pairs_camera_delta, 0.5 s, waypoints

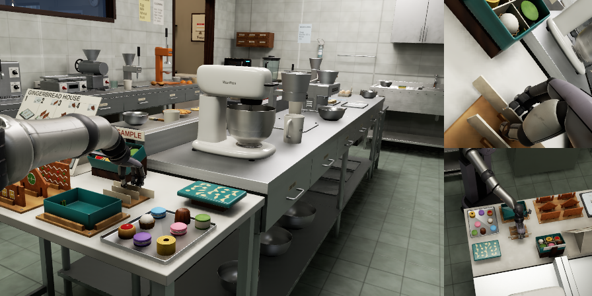R -287 120 1193, -3 97 25, 48 -20 85, 21, tips 13 23 104, 18 56 105, 3 56 106, -10 56 102. Base. Camera 441, 4 -97 -25

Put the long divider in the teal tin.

position x=+0 y=+0 z=+0 grip=-18 thumb thumb_x=+0 thumb_y=+8 thumb_z=+0 index index_x=+0 index_y=-10 index_z=+0 middle middle_x=+0 middle_y=-12 middle_z=+0 ring ring_x=+0 ring_y=-12 ring_z=+0 | base forward=+0 left=+0 turn_left=+0.0
